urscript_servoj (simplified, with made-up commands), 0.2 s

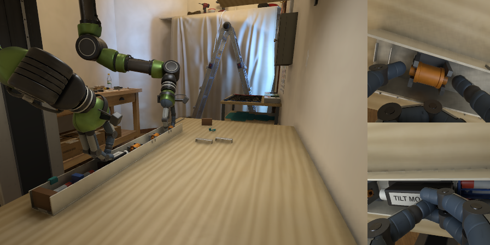R joints 4 -4 82 57 -87 78, 415 -110 49, 0 30 -95, 0 -95 -30, 0, tips 0 0 142, 12 -1 144, -12 -1 144. L joints 20 -7 87 39 -87 78, 402 264 32, 0 0 -100, 22 -97 0, 24, tips 0 35 145, 12 -34 146, -12 22 98. Torso joints 826. Base. Camera 781 -494 246, -37 90 -22, 93 38 0
right: servoj([0.0694, -0.0734, 1.4271, 0.9989, -1.5129, 1.3527])
right: rq_move(255)
right: set_thumb([0.000, 0.000, 0.142])
right: set_index([0.012, -0.001, 0.144])
right: set_middle([-0.012, -0.001, 0.144])
left: servoj([0.3466, -0.1135, 1.5134, 0.6888, -1.5153, 1.3680])
left: rq_move(206)
left: set_thumb([0.000, 0.035, 0.145])
left: set_index([0.012, -0.034, 0.146])
left: set_middle([-0.012, 0.022, 0.098])
set_torso([0.826])
set_base([0.000, 0.000, 0.0000])

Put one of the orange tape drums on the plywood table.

right: servoj([0.0640, -0.0675, 1.3992, 0.9932, -1.4962, 1.3419])
right: set_thumb([0.000, 0.018, 0.131])
right: set_index([0.012, -0.014, 0.137])
right: set_middle([-0.012, -0.015, 0.137])
left: servoj([0.3461, -0.1124, 1.5137, 0.6884, -1.5163, 1.3699])
left: rq_move(223)
left: set_thumb([0.000, 0.027, 0.145])
left: set_index([0.012, -0.031, 0.147])
left: set_middle([-0.012, 0.021, 0.098])
